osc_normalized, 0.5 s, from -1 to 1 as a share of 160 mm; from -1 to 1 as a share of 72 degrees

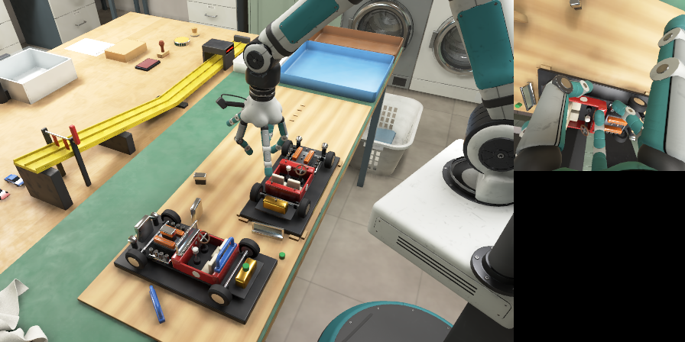R 518 176 121, 2 1 -100, -26 -97 -1, 45, tips 0 -30 147, 113 -37 129, 17 25 146, -18 25 146, -113 -36 129. Base. Camera -86 715 730, 57 -50 -65, -66 -75 0

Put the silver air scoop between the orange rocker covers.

[0.409, 0.576, -0.010, -0.017, 0.005, 0.608, 0.43, 0.000, 0.000, 0.000, 0.000, 0.000, 0.000, 0.000, 0.000, 0.000, 0.000, 0.000, 0.000, 0.000, 0.000, 0.000, 0.000, 0.000, 0.000]
